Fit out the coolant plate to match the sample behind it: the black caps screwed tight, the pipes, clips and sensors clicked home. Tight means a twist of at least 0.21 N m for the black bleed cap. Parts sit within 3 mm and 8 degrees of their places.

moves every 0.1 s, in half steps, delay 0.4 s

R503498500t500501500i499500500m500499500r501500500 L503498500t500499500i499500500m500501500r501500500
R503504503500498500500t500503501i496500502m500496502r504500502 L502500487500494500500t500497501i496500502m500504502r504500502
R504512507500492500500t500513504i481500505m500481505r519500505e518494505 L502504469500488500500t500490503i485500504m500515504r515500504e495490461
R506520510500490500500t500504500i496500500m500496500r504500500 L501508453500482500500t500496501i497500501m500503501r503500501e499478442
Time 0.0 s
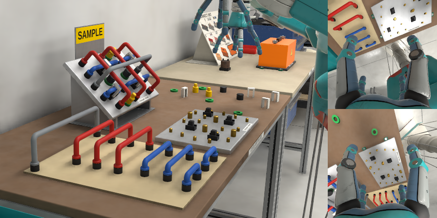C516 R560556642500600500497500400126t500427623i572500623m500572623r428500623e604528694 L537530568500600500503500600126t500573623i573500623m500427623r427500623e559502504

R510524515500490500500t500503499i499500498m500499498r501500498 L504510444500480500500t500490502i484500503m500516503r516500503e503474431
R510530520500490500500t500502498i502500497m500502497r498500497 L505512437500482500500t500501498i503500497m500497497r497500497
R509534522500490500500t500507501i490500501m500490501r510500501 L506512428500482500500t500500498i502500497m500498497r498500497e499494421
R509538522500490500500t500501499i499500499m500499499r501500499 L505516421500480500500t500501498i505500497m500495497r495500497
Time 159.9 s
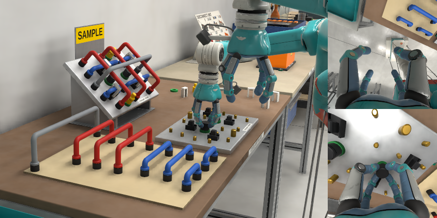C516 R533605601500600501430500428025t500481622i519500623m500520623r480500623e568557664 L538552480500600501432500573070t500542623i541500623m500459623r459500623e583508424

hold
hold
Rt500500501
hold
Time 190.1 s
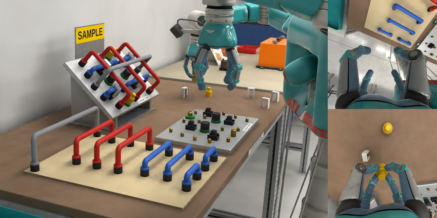C516 R532592706500600500516501401017t500484622i515500622m500515622r484500622e601531727 L527552506500600501430500571070t500542623i541500623m500458623r459500623e572508451

R491496409499494501500
R491498409499492499500
R493500410499492499500
R493502410500494500500
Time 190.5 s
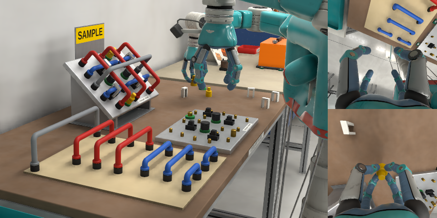C516 R530592685500600501521501402017t500484622i515500622m500515622r484500622e591538724 L526552506500600501430500571070t500542623i541500623m500458623r459500623e572508451

R493500413500494500500
R492498416500494500500
R494496420500494500500
R493494423500492500500
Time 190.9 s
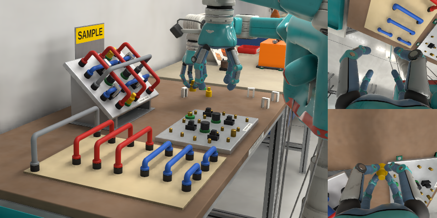C516 R527592666500600500526500403017t500484622i515500622m500515622r484500622e577546718 L526552506500600501430500571070t500542623i541500623m500458623r459500623e572508451

R493494429499492501500
R494496433499494501500e456496456
R496508445500496500500e464488465
R498520459500496500500
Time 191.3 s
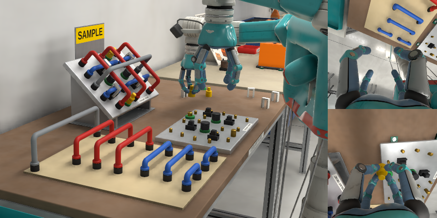C516 R526592650500600500530500405017t500484622i515500622m500515622r484500622e568550710 L526552506500600501430500571070t500542623i541500623m500458623r459500623e572508451

R499530477
R501532492
R500522500
hold
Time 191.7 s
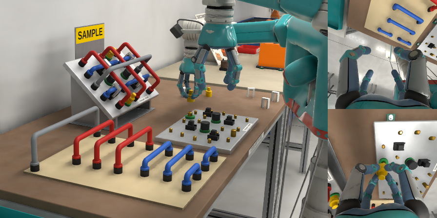C516 R524594637500600501534500406017t500484622i515500622m500515622r484500622e558550701 L526552506500600501430500571070t500542623i541500623m500458623r459500623e572509451

hold
hold
R503496500
R504498499
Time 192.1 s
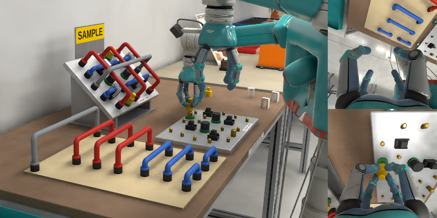C516 R523600635500600500535500406017t500484622i515500622m500515622r484500622e557553699 L526552506500600501430500571070t500542623i541500623m500458623r459500623e572509451

R504502499
hold
R503502500
R501502499
R501504499
R501504501
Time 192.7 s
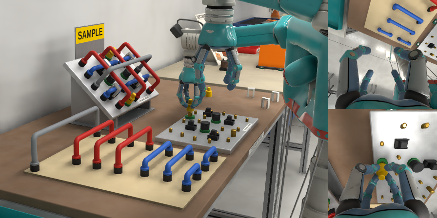C516 R524601635500600500535500406017t500484622i515500622m500515622r484500622e557554699 L526552506500600501430500571070t500542623i541500623m500458623r459500623e572509451

R501504501
R501502501
R501502499
R501504499
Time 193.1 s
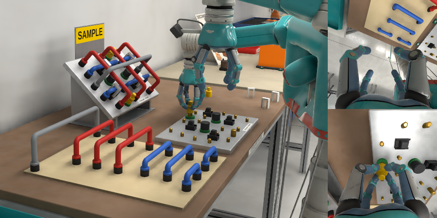C516 R524602635500600500535500406017t500484622i515500622m500515622r484500622e557554699 L526552506500600501430500571070t500542623i541500623m500458623r459500623e572509451

R501504499
R503502500
R503500500
R501500501
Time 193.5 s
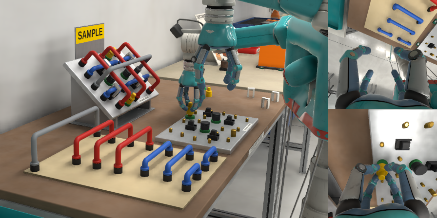C516 R524604635500600500535500406017t500484622i515500622m500515622r484500622e557555699 L526552506500600501430500571070t500542623i541500623m500458623r459500623e572509451

R500502500
R503502500
R503502500
R503504500
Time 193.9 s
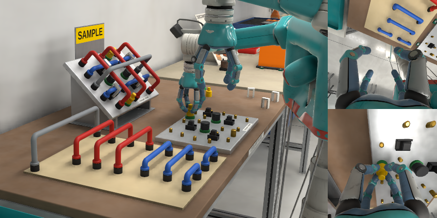C516 R524604635500600500535500406017t500484622i515500622m500515622r484500622e558556699 L526552506500600501430500571070t500542623i541500623m500458623r459500623e572509451

hold
hold
R501504501
hold
hold
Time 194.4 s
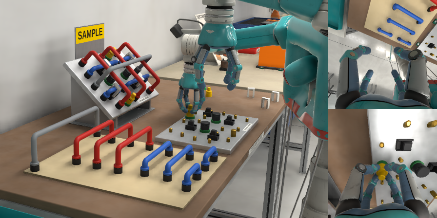C516 R524605635500600500535500406017t500484622i515500622m500515622r484500622e558556699 L527552506500600501430500571070t500542623i541500623m500458623r459500623e572509451

R501502501
R501500501
R501498501
R501496501
R501494501
hold
hold
R501492501
hold
R503490500
R503488500
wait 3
R503496500
hold
L503498500
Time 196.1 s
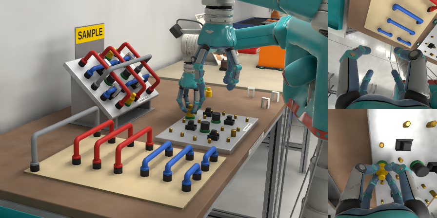C516 R524605635500600500535500406017t500484622i515500622m500515622r484500622e558556699 L526552506500600501430500571070t500542623i541500623m500458623r459500623e572509451

hold
R503496500
hold
hold
hold
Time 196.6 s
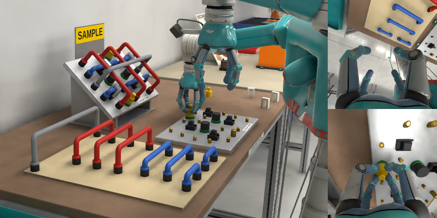C516 R524605635500600500535500406017t500484622i515500622m500515622r484500622e558556699 L526552506500600501430500571070t500542623i541500623m500458623r459500623e572509451

Rt500517490i476500485m500475484r524500485
Rt500505498i492500497m500492497r508500497
Rt500499500i501500500m500501500r499500500
Rt500498500i502500500m500502500r498500500
Rt500497499i503500499m500503499r498500499
R500498500t500496500i505500500m500505500r497500500
Rt500491500i510500500m500511500r491500500
Rt500493501i509500501m500509501
hold
Rr497500501
R503496500
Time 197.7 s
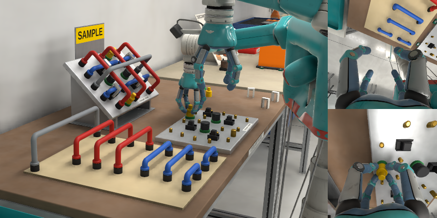C516 R524605635500600500535500406030t500477622i521500622m500521623r478500622e558556699 L526552506500600501430500571070t500542623i541500623m500458623r459500623e572509451

hold
hold
R500494500
R501476501
R503458500
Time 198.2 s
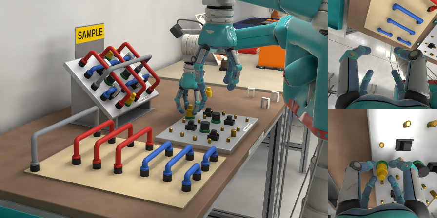C516 R524605635500600500535500406041t500473623i527500623m500527623r472500623e558556699 L526552506500600501430500571070t500542623i541500623m500458623r459500623e572509451

R503448503
R501448510
R504456529
R508468546500502500500
R511482557
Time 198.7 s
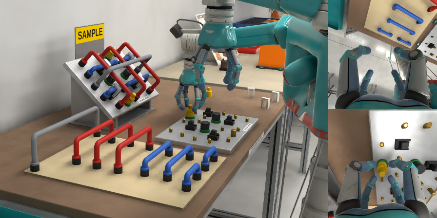C516 R524600635500600500535500406041t500473623i527500623m500527623r472500623e557553699 L526552506500600501430500571070t500542623i541500623m500458623r459500623e572509451

R510492563500504500500
R513496569500504500500
R514498573501506499500
R515498577
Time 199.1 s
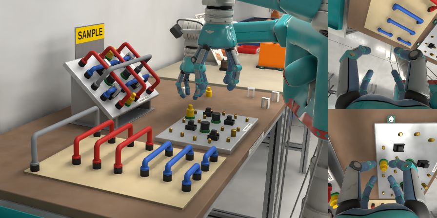C516 R525592642500600500534500406041t500473623i527500623m500527623r472500623e562548706 L526552506500600501430500571070t500542623i541500623m500458623r459500623e572509451

R515500580500504500500t500499500i501500500m500501500
R516498582500504500500
R517496583500506500500
R516496587500506500500i501500500m500501500
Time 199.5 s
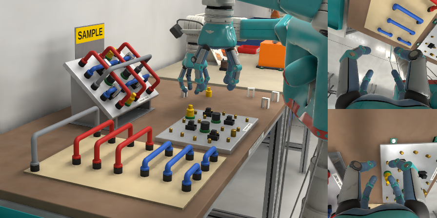C516 R527592655500600500531500405041t500473623i527500623m500527623r472500623e570545713 L526552506500600501430500571070t500542623i541500623m500458623r459500623e572509451

R516498590500504500500t500499500r499500500
R514498592500504500500
R516498590500506500500i501500500m500501500
R514496592
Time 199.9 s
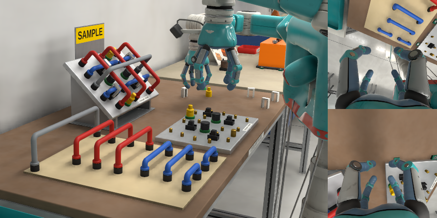C516 R531592673500600500528500404042t500472623i528500623m500528623r472500623e584540722 L526552506500600501430500571070t500542623i541500623m500458623r459500623e572509451

R515494593501504501500
R515496593501506501500
R517500592t500499500r499500500
R517500592500504500500
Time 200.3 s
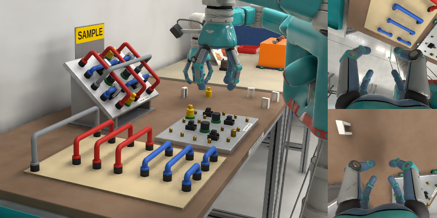C516 R534592692501600500525500403044t500471623i529500623m500529623r471500623e597532726 L526552506500600501430500571070t500542623i541500623m500458623r459500623e572509451

R516496590500506500500
R514496589500506500500
R514498586500504500500
R516498585501504499500
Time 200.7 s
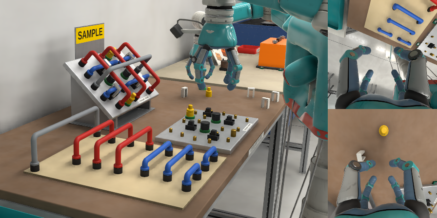C516 R538593714500600500521500402045t500471623i529500623m500529623r471500623e608522727 L526552506500600501430500571070t500542623i541500623m500458623r459500623e572509451

R515496580501504499500
R515496577500506500500
R514502573
R513512566501504501500
